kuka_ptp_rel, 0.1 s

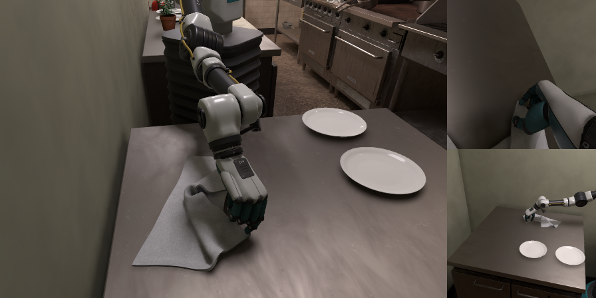R joints 47 38 31 26 -47 -24, 536 -664 22, -5 -23 -97, 97 -23 0, 14, tips 15 26 124, 15 68 125, 6 44 74, -10 41 66, -21 39 60. Torso joints 431. Camera 766 -1051 487, -48 69 -54, 82 58 0

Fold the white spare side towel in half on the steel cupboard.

PTP_REL {A1 0.34, A2 -0.03, A3 -0.54, A4 0.00, A5 0.21, A6 -0.26}
GRIP(14.5)
